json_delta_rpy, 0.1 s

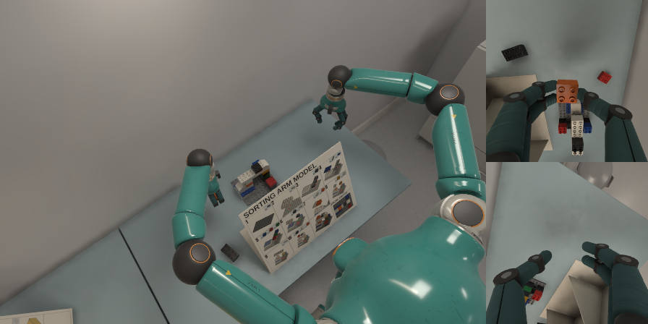R 562 -324 973, 0 0 -100, -87 -49 0, 46, tips 0 -32 145, 12 31 147, -12 31 146. L 592 191 968, 0 0 -100, 99 -14 0, 25, tips 0 22 145, 12 -21 146, -12 -20 147. Base. Camera 123 304 1932, 45 -24 -86, -60 -80 -9

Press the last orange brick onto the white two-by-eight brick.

{"left": {"position": {"x": 5.3, "y": -18.1, "z": 0.8}, "rotation": {"roll": -0.1, "pitch": 0.3, "yaw": 0.8}, "grip": 0.08}}
